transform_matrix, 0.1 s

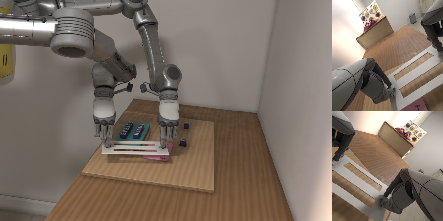R 471 107 928, 0 0 -100, 40 -92 0, 2, tips 16 35 134, 18 58 136, 7 48 68, -11 46 60. L 641 179 929, 0 -1 -100, -40 92 0, 2, tips 16 -35 134, 18 -58 135, 7 -48 68, -11 -47 60. Base. Camera 901 -885 1431, -22 92 -33, 96 27 9
right matrix: 0.918 0.396 -0.004 0.471 0.396 -0.918 -0.004 0.107 -0.006 0.002 -1.000 0.928; gripper: 0.002; thumb: 0.016 0.035 0.134; index: 0.018 0.058 0.136; middle: 0.007 0.048 0.068; ring: -0.011 0.046 0.060
left matrix: -0.917 -0.399 -0.001 0.641 -0.399 0.917 -0.006 0.179 0.003 -0.005 -1.000 0.929; gripper: 0.002; thumb: 0.016 -0.035 0.134; index: 0.018 -0.058 0.135; middle: 0.007 -0.048 0.068; ring: -0.011 -0.047 0.060
base: 0.000 0.000 0.000

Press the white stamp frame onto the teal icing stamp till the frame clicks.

right matrix: 0.888 0.459 -0.002 0.471 0.459 -0.888 -0.001 0.111 -0.002 0.000 -1.000 0.934; gripper: 0.000; thumb: 0.017 0.046 0.131; index: 0.020 0.047 0.132; ring: -0.011 0.046 0.061
left matrix: -0.886 -0.463 -0.005 0.634 -0.463 0.887 -0.004 0.195 0.006 -0.001 -1.000 0.934; gripper: 0.000; thumb: 0.017 -0.045 0.131; index: 0.020 -0.048 0.132; ring: -0.011 -0.046 0.060
